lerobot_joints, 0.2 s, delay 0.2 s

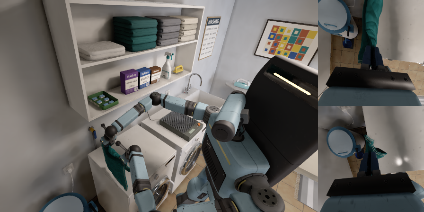R joints 90 31 -105 76 69 -77 -85, 761 -276 316, 28 -29 -91, -71 -71 0, 5. L joints 80 6 -93 85 59 -58 -139, 627 -142 318, 40 -39 -83, -71 -71 0, 7. Torso joints 506. Camera 528 571 1203, -11 -83 -55, -99 8 8
{"right_j1.pos": 90.4, "right_j2.pos": 31.1, "right_j3.pos": -104.6, "right_j4.pos": 76.1, "right_j5.pos": 69.4, "right_j6.pos": -77.2, "right_j7.pos": -84.8, "right_grip.pos": 5, "left_j1.pos": 80.4, "left_j2.pos": 6.4, "left_j3.pos": -93.2, "left_j4.pos": 84.9, "left_j5.pos": 58.9, "left_j6.pos": -58.0, "left_j7.pos": -138.6, "left_grip.pos": 7, "t1.pos": 506.0}

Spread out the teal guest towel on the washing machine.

{"right_j1.pos": 85.9, "right_j2.pos": 36.9, "right_j3.pos": -106.9, "right_j4.pos": 82.1, "right_j5.pos": 64.2, "right_j6.pos": -72.5, "right_j7.pos": -81.1, "right_grip.pos": 1, "left_j1.pos": 74.8, "left_j2.pos": 1.5, "left_j3.pos": -96.8, "left_j4.pos": 82.8, "left_j5.pos": 50.9, "left_j6.pos": -56.1, "left_j7.pos": -132.3, "left_grip.pos": 6, "t1.pos": 507.3}
